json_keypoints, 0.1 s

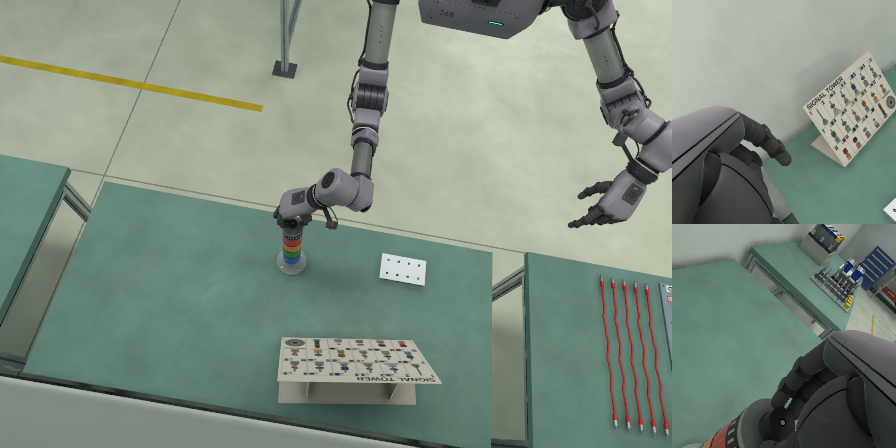R 544 -347 321, -1 1 -100, 15 -99 -1, 26, tips 15 26 124, 22 67 125, 5 67 124, -12 43 56, -28 40 51. L 480 325 555, -9 -24 -97, -97 23 3, 48, tips 15 -3 124, 24 -90 126, 5 -43 74, -11 -40 66, -27 -38 59. Base. Camera 1040 -267 1452, -42 3 -91, -15 98 10
{"right": {"points": [545.1, -348.8, 441.4, 540.8, -324.6, 321.7, 547.7, -370.2, 321.1], "thumb": [14.8, 25.8, 124.3], "index": [22.3, 67.4, 124.9], "middle": [5.0, 66.6, 124.4], "ring": [-11.8, 43.3, 55.7], "little": [-27.7, 39.8, 51.2]}, "left": {"points": [490.2, 353.7, 670.6, 446.8, 332.6, 555.5, 513.2, 316.8, 553.6], "thumb": [15.1, -3.2, 124.2], "index": [24.4, -89.6, 125.8], "middle": [5.0, -43.3, 74.3], "ring": [-11.3, -40.2, 65.8], "little": [-27.1, -37.8, 59.1]}, "base": [0.0, 0.0, 0.000]}

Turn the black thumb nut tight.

{"right": {"points": [544.5, -349.2, 441.6, 531.0, -328.9, 321.7, 557.4, -368.0, 321.4], "thumb": [15.0, 25.9, 124.3], "index": [22.1, 67.1, 125.3], "middle": [5.0, 67.9, 124.4], "ring": [-11.8, 41.1, 61.5], "little": [-27.7, 38.9, 55.1]}, "left": {"points": [490.0, 353.4, 670.4, 446.7, 332.4, 555.3, 513.2, 316.6, 553.4], "thumb": [15.2, -3.5, 124.2], "index": [24.5, -89.3, 125.7], "middle": [5.0, -43.3, 74.4], "ring": [-11.5, -40.2, 65.1], "little": [-27.3, -37.9, 58.9]}, "base": [-0.1, 0.0, 0.000]}
